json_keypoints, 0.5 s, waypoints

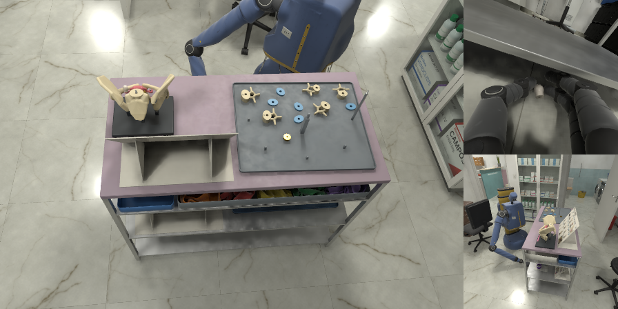R 815 -80 24, 75 59 -30, 66 -70 27, 14, tips 0 -20 176, 15 17 178, -15 17 178. Base. Camera 1729 606 2159, -44 -25 -86, -59 81 6
{"arm": {"points": [725.1, -151.1, 59.9, 803.5, -67.7, 19.9, 826.1, -91.7, 29.0], "thumb": [0.0, -20.0, 176.2], "index": [15.2, 16.7, 178.2], "middle": [-15.2, 16.8, 178.0]}, "base": [0.0, 0.0, 0.000]}

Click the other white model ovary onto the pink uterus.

{"arm": {"points": [725.1, -151.0, 59.6, 805.1, -69.3, 20.3, 824.6, -89.9, 28.1], "thumb": [0.0, -20.0, 176.3], "index": [15.2, 7.4, 178.2], "middle": [-15.2, 14.8, 178.2]}, "base": [-0.1, 0.2, 0.000]}
